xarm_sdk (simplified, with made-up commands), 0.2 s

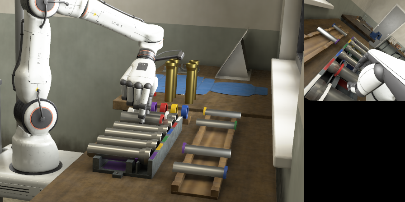R 385 129 61, 0 -6 -100, 1 -100 6, 21, tips 22 36 176, 22 94 178, 9 64 89, -14 61 80, -32 59 72. Camera 750 -1450 495, -20 95 -23, 97 22 5
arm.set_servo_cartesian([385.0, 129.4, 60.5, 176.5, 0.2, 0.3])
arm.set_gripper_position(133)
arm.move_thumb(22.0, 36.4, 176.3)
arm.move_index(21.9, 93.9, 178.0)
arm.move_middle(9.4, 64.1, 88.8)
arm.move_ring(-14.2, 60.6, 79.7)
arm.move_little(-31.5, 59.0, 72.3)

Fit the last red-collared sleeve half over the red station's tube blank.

arm.set_servo_cartesian([385.1, 129.3, 56.0, 176.7, 0.1, 0.2])
arm.set_gripper_position(40)
arm.move_thumb(22.5, 50.9, 173.2)
arm.move_index(23.7, 80.9, 174.6)
arm.move_middle(9.5, 63.6, 89.6)
arm.move_ring(-14.6, 60.6, 79.7)
arm.move_little(-31.0, 59.0, 72.3)
